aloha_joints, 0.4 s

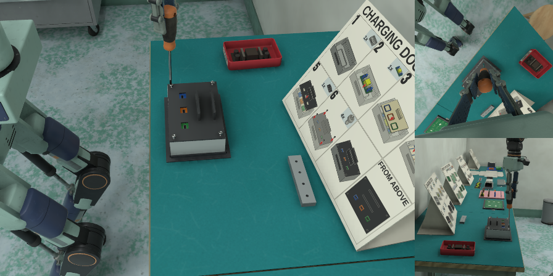R joints 61 47 97 117 -49 77 -92, 411 50 239, 0 -1 -100, 56 83 -1, 31. Torso joints 356. Base. Camera 435 -707 687, 6 67 -74, 100 -8 0
[1.065, 0.822, 1.689, 2.048, -0.852, 1.339, -1.605, 0.22, 0.356, 0.000, 0.000, 0.000]

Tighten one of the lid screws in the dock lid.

[1.062, 0.822, 1.686, 2.052, -0.854, 1.333, -1.601, 0.00, 0.356, 0.000, 0.000, 0.000]
